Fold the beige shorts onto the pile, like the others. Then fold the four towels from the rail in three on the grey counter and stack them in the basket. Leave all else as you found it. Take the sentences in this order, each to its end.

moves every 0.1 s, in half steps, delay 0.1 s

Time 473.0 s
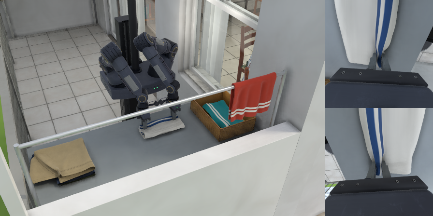C538 R473837636502600495544495410016e434710639 L518837658502600495456506590013e474717686

L501502504502500500493
L501502504500500500494
hold
hold
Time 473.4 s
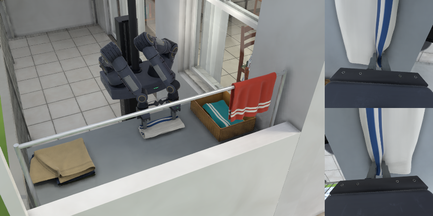C538 R473837636503600495544494411015e434710640 L518837658502600495456505590012e474717686

hold
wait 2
R500494502 L501494502502500499500
R500482502 L501486502
R500476500 L502478500
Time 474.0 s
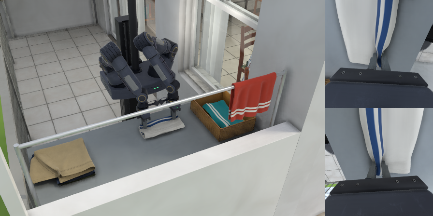C538 R473835636503600495544495410014e433709640 L518835658502600496456505590012e473717687

R502470499501500502500 L502472499
R505466495 L503468495
R505466495 L504468493
R504466493 L504466493e489494512
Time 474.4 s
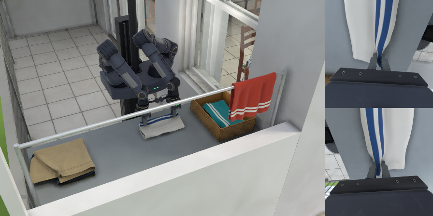C538 R474829635502600496544496410014e428706641 L518829657502600496456505590012e472713690

R504466491 L506466491
R507470489502500500500 L507470489502500500500
R509472490 L507472489
R507474489 L506476491
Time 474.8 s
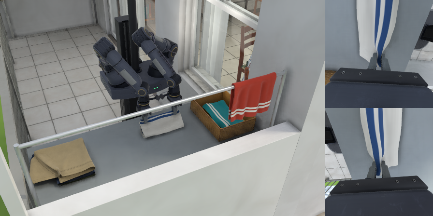C538 R475822633501600497544497410014e424704643 L519822654502600497456504590012e471712692

R504478491 L506478491
R503488497 L503488495
hold
hold
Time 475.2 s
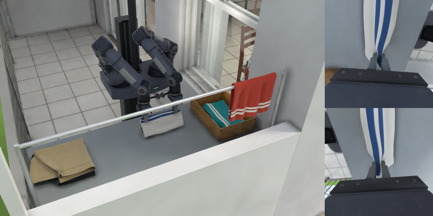C538 R476820631501600497544497410014e423703643 L520820653502600497456504590012e472711692

hold
R502486499 L502486500502500500500
R503474495501500502500 L503474497
R504466493 L504466493e496494507
R504464491 L504464493e496494507
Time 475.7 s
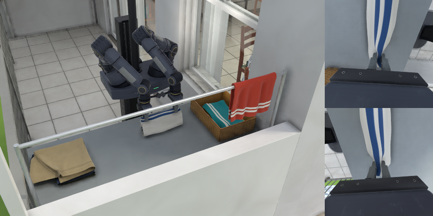C538 R476817630501600497544497410014e422702644 L521817652502600498456503590012e472710693

R504460493 L504460493502500500500e500492508
R503456495 L504456493e501488511
R505454497 L503454497e501486513
R502454499502500500500 L502454500e500484515
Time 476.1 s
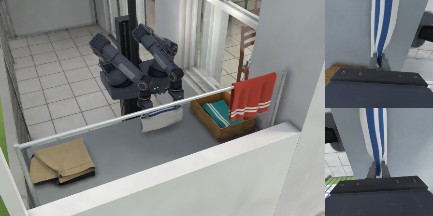C538 R477807628501600498544498410014e418699647 L521807650501600499456502590012e471707696

R502452500 L501452502502500500500e502484517
R501450502 L501450502e502486515
R503450503 L501450502e502486515
R503450503 L501450502e502484515
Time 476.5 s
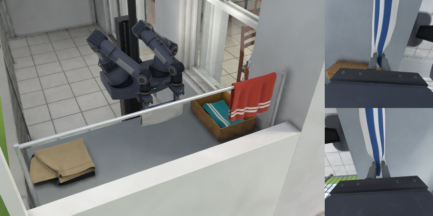C538 R478797628501600499544499410014e415695651 L522797650501600499455501590012e471703700

R503450505501500502500 L503450503501500502500e505486514
R505450505 L503452505
R503452503 L505454503
R503454503 L503454505
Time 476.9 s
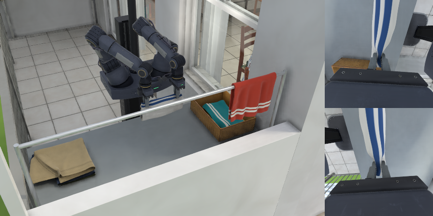C538 R479786628500600499544500410014e413692655 L522786650500600500456500590012e472699704

R503458505 L503458505
R505460503 L503460503e502492507
R503464503502500500500 L505466503e501496504
R503470503 L503470503
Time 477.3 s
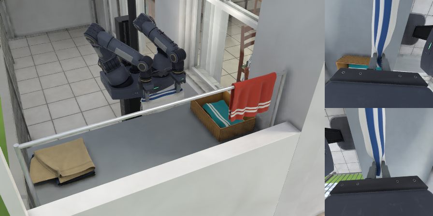C538 R479778629500600499544500410014e412691657 L523778650500600500455500589012e473697707

R501482504 L501482504
R501492504
hold
hold
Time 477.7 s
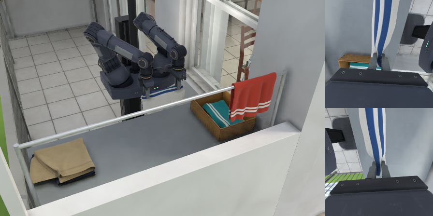C538 R480774629500600500544500410014e412690658 L523774651500600500455500590012e473696708

B501500501
B502499507
B504498518
B506497530
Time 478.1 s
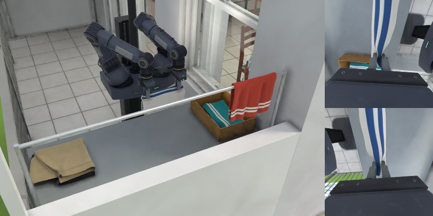C538 R481774628500600500546500411014e414690656 L525774651500600500454500589012e474696707

B508496540
B510495550
L501498503 B512495558
B514494567
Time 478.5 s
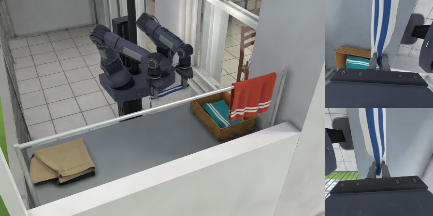C538 R496774628499600500557501418014e427690646 L536774656500600500443500582012e479696705

B515494571
B515493574
L500498504500498500500 B516493578
B516493579
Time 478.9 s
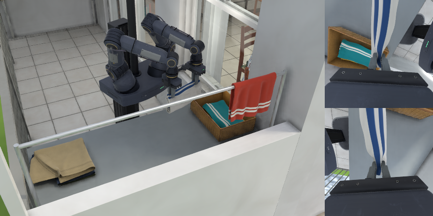C538 R520775633499600500573501432014e450690635 L553774669500600500427500568012e487696704

B517493578
B516493575
B514494569
B513495563
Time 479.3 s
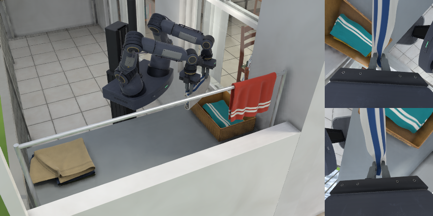C538 R544775642499600500587501450014e475690629 L568774685500600500413500549012e495696704

R498498504499498498500 B512495555
B510495547
B507496536
B505498526
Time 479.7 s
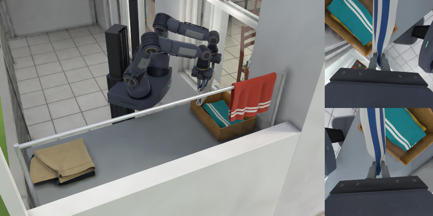C538 R559775653500600500594500466013e491690628 L576774699500600500406500534012e501696706

B503499514
hold
hold
hold
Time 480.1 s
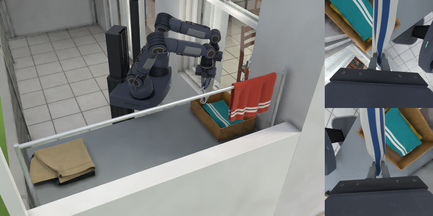C538 R563775655500600500595500469013e494690628 L578774702500600500405500531011e502696706

hold
hold
R511498498500494500500 L503498501500494500500
R524498493499490498500 L506498499500490500500
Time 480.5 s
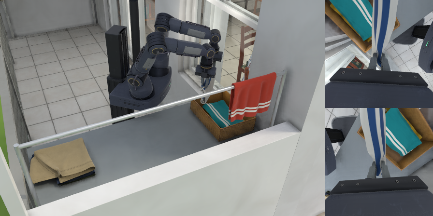C538 R563775655500600500595500469013e495691628 L578774702500600500405500531011e502696706

R532498491501488497500 L511500498501488497500
R532498491501486497500 L512500497501486497500
R533498490499484498500 L511498496499484498500
R536500491499484498500 L511498496499484498500
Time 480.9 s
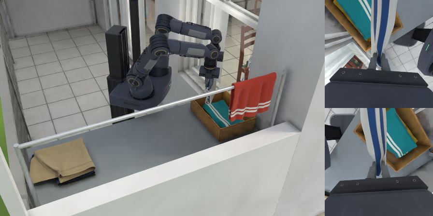C538 R570774653501600500598499478013e499694626 L580774701501600501402501522011e503698704

R540498489501484497500 L514500496501484497500
R540498489501484497500 L513500495501484497500
R542498489501482497500 L512498493501482497500
R542498489500480496500 L512498493501480497500e509518483
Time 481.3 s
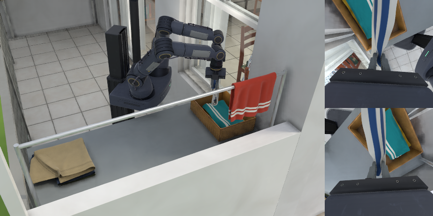C538 R579774650502600501599498490013e506698625 L583774699502600501401502510011e505700702

R542498489500480496500 L512500493501480497500e509520483
R543498491500480496500 L514500492500480496500e510518485
R546500492501480497500 L513498490500480496500e508516486
R546500492500480496500 L511500487500480496500e507516484
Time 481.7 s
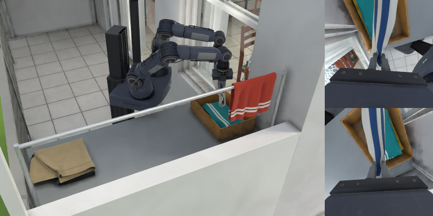C538 R588774648504600502600496505013e513704625 L586775697504600502400504495011e506704699

R547502489500478496500 L510504485500478496500e507520484
R550504490500476496500 L512506484500476496500
R552508490500474493500 L512508481500474496500
R551510491500474493500 L511510482500474496500
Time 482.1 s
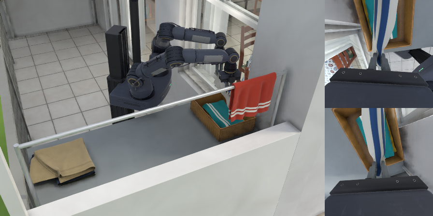C538 R599776645506600503597493521013e520710626 L589776693507600503403507479011e507708696

R546514492499476494500 L509514483500476493500
R543516494499478494500 L510516485500478493500
R537518497500482493500 L509518488501482495500
R533520501500486493500 L509520492500486496500
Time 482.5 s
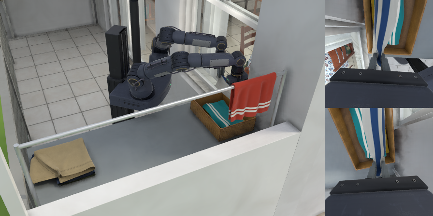C538 R609779644510599505593489536013e526716627 L591779689510599505407511464011e507711693

R527522503500492493500 L508522498500490496500e504524484
R520526507501494495500 L508526502501494495500
R516532507501496495500 L509534504501496495500
R513540506501498495500 L508542507501498495500
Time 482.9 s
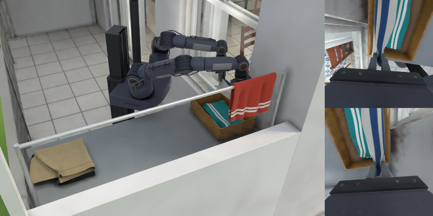C538 R615785644514599507589485543013e530722628 L594785688514599507411515457011e508717689

R507542505 L507542505
R502540503 L502540503
R501534502 L499536503e506522490
R498532501 L498532504
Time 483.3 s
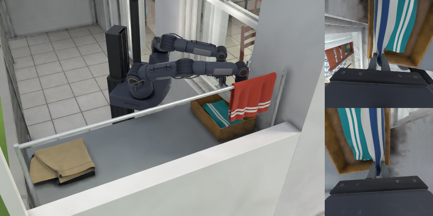C538 R617794645515599508588483544013e531726627 L595794688515599507412517457011e509721687

R497532502 L497530502
R497526502 L497526502
R498514501 L498514501
hold
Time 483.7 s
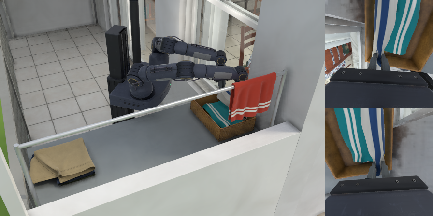C538 R617801645515599507588483543013e532728626 L595801688515599507412517457011e510723686

hold
hold
hold
hold
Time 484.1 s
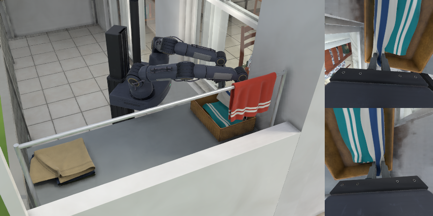C538 R617801644516599507588483543013e532728626 L595801688515599507412517457011e510723686

R499496503
hold
L499498503502498499500
hold
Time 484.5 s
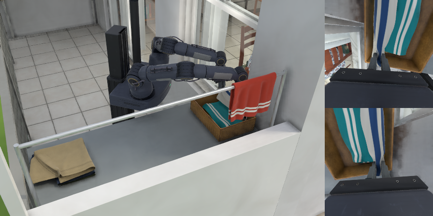C538 R617801645516599507588483543013e532728626 L595801688515599507412517457011e510723686

hold
L498500504
hold
hold
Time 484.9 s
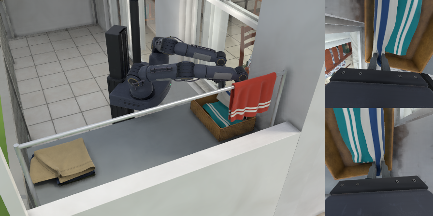C538 R617801645516599507588483543013e532728626 L595801688516598508412518456011e510723686

hold
hold
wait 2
R494504501 L496504500
R490512499500498500500 L490512499498500501500
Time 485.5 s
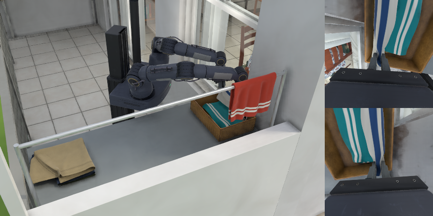C538 R617801645516599507588483543013e532728626 L595801688516598508412518456011e510723686

R488516495e499498498 L487516498
R486516496e500500496 L487516498
R486516496498500501500 L487518498498500501500
R485520495 L485520497
